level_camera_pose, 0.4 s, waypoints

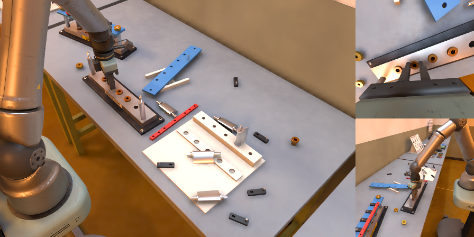R -249 736 892, 0 100 0, 43 0 -90, 23. Camera 782, 0 72 70, 100 1 0
R438684473500600500543500410023

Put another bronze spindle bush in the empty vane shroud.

R438685473501600500543500410037
